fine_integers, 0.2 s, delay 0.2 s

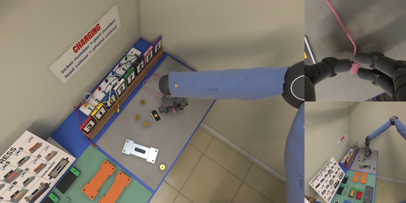R 238 -928 847, -14 12 -98, -98 -17 11, 6, tips 0 -18 158, 15 8 161, -15 15 159. Base. Camera 427 -610 1880, -8 -35 -94, -98 19 1
23828,-92798,84693,-23801,20231,2867,620,0,-1753,15846,1517,783,16052,-1517,1450,15945,0,0,0

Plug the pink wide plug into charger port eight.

23816,-92701,86939,-23790,20223,2916,0,0,-1440,15721,1517,371,15813,-1517,1290,15888,-6,4,-1
